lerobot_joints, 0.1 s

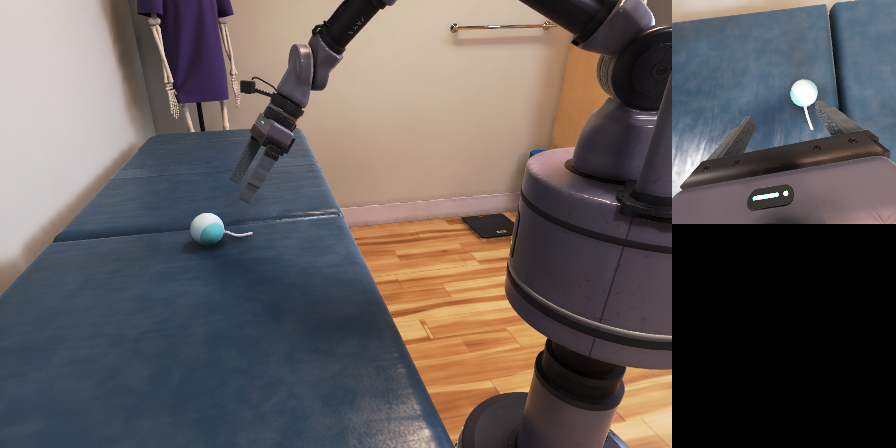R joints -17 51 82 43 32 89, 640 280 142, 33 47 -82, 83 -55 2, 104. Torso joints 130. Camera 34 811 425, 52 -74 -43, -82 -57 -2
{"j1.pos": -16.6, "j2.pos": 51.4, "j3.pos": 81.8, "j4.pos": 43.4, "j5.pos": 31.7, "j6.pos": 89.1, "grip.pos": 95, "t1.pos": 130.0}

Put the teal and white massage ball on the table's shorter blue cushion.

{"j1.pos": -19.3, "j2.pos": 57.3, "j3.pos": 71.4, "j4.pos": 22.7, "j5.pos": 29.6, "j6.pos": 117.3, "grip.pos": 95, "t1.pos": 130.0}
